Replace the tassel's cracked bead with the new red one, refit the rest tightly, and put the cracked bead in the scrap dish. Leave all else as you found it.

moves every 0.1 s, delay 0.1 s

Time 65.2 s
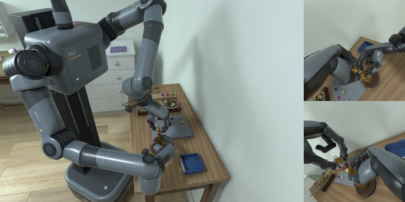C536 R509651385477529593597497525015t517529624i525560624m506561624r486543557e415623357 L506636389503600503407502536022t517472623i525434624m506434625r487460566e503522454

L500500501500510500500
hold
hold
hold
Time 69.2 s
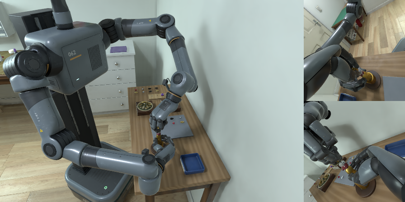C536 R509651385477529593597497525015t516529623i525560624m506561624r486543557e415623357 L511633385501600496576502565004t517465623i524444624m506444624r487458557e518550479

L500496500
hold
hold
hold
Rt503524492i499489496m500488495
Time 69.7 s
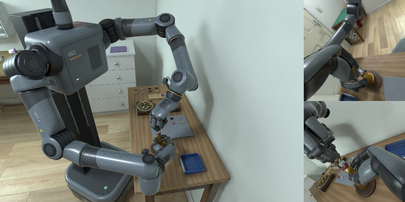C536 R509651385477529593597497525015t517529623i525561624m506561624r486543557e415623357 L511632385501600496576502565004t517465623i524444624m506444624r487458557e518549479

Rt501508498i500496499m500496499
Rt500499500i500501500m500501500
Rt500499500i500501500
Rt499499500i500502500m500502500
Rt499498500i500502500m500502500
Rt499495500i501506500m500506500r500499501
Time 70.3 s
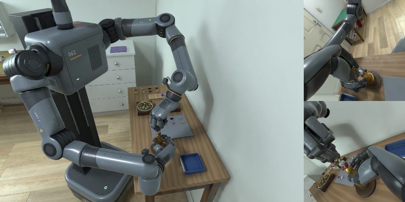C536 R509651385477529593597497525020t517527624i525563625m506563624r486543557e415623357 L511632385501600496576502565004t517465623i524444624m506444624r487458557e518549479

Rt500493500i501508500m500509501r500499505
Rt500496500m500509501
Rm500504500r500499505
Rr500499505
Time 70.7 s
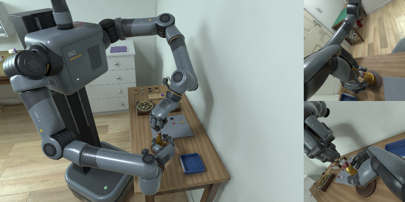C536 R509651385477529593597497525034t517521624i526571625m506572625r487542561e415623357 L511632385501600496576502565004t517465623i524444624m506444624r487458557e518549479

Rt500501500m500499500r500499505
L500498500500502500500
L500490501500513500500
L499483501500525500500t500485495r500499499
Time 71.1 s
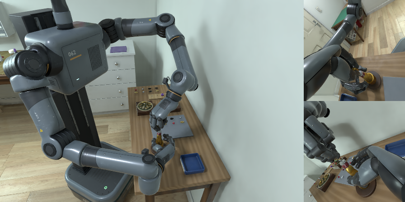C536 R509651385477529593597497525033t517522624i526571625m506572625r487540566e415623357 L511632385501600496579502562004t517465623i524444624m506444624r487458557e518549478

L498482502500531500500
L496483504500533500500
L495487506501533500500
L494490508501532500500
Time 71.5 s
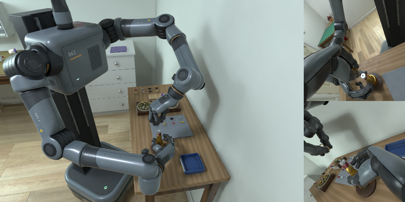C536 R509651385477529593597497525033t517522624i526571625m506572625r487541567e415623357 L509624385499600495598502520004t516465623i524445624m506444624r486457556e516548469

L492493510501532500500
L490496512500533500500
L490500514500533500500
L489502516501532499500
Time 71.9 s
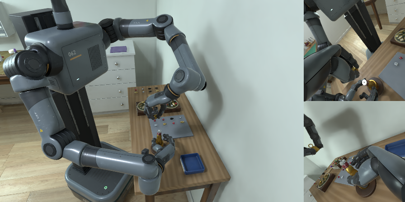C536 R509651385477529593597497525033t517522624i526571625m506572625r487541567e415623357 L504622388497600496596502471004t516465623i524445624m506444624r486457556e514547463

L488505517501532499500
R500499498 L487507517501532500500
R503494489499500500500 L488509516501533500500e496494492
R507487479497498499500 L490511514500532500500e495492489
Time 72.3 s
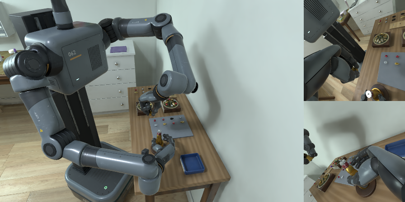C536 R509651384477529593597497525033t517522624i526571625m506572625r487541567e416622356 L497624396496600498571502429004t516465623i524445624m506444624r486457556e513545459

R509477474491493496500 L491512512500532500500e495494489
R509468476483488494500 L493514510501532500500
R507464484478485491500 L494516508501532500500
R504465493477483488500 L495517507500532500500
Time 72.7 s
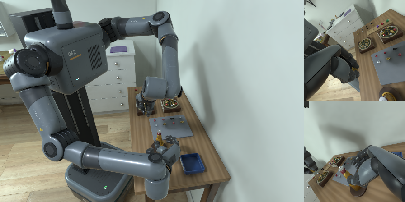C536 R512641373469547582593496537033t517522624i526572625m506572625r487541567e424613348 L492630401496600501529502404004t516465623i524445624m506444624r486457556e511543455

R502469500477482487500 L495518506500532500500
R501472504478482486500 L497519504500531499500
R499475507479482484500 L498521502500531499500
R497480511480482482500 L499522501500532500500
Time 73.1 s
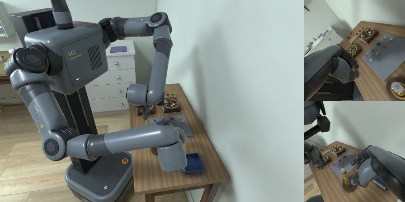C536 R513629371464578551578496562033t517522624i526572625m506572625r487541567e429605343 L490638405497600503480502402004t516465623i524445624m506444624r486457556e508544450

R495488518482482481500 L499523500500532500500
R492494523483483480500 L499523500500532500500
R491500525485483479500 L499523501500532500500
R491504524487483479500 L499523501499531500500
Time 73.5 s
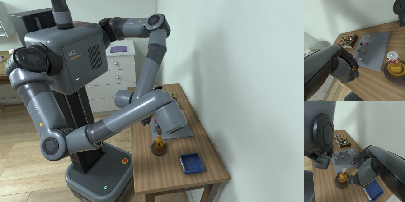C536 R512624377481597518558496582033t517522624i526572625m506572625r487541567e427606342 L489649407498600504436502423004t516465623i524445624m506444624r486457556e506545447

R492507519490485481500 L500524500499532500500t502485495m500510495
R494508512493489485500 L500525500500531500500
R497506505496494492500 L500525500500528500500e495501492
L500523500499524500500
